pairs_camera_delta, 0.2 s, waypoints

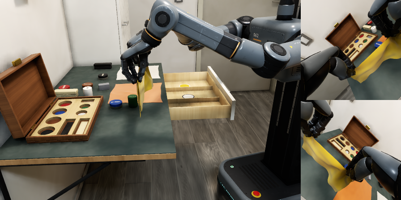R -45 -146 1020, 4 91 42, -99 10 -12, 0, tips 17 34 122, 23 46 123, 6 45 123, -13 48 121. L -48 -76 867, 4 91 41, 98 5 -20, 0, tips 16 -35 124, 24 -49 125, 6 -48 125, -13 -47 121. Base. Camera 1296, -4 -91 -41

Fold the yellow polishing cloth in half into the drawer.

R: position x=-1 y=-1 z=+3 rotation rx=-0.1 ry=+0.0 rz=-0.1 thumb thumb_x=+3 thumb_y=+23 thumb_z=-9 index index_x=-1 index_y=-13 index_z=-6 middle middle_x=+0 middle_y=-5 middle_z=-3 ring ring_x=+0 ring_y=+0 ring_z=+0 | L: position x=-1 y=-1 z=+2 rotation rx=-0.2 ry=+0.1 rz=+0.0 grip=+1 thumb thumb_x=+4 thumb_y=-30 thumb_z=-13 index index_x=-1 index_y=+17 index_z=-8 middle middle_x=+0 middle_y=+8 middle_z=-5 ring ring_x=+0 ring_y=-1 ring_z=+0 | base forward=+0 left=+0 turn_left=-3.9
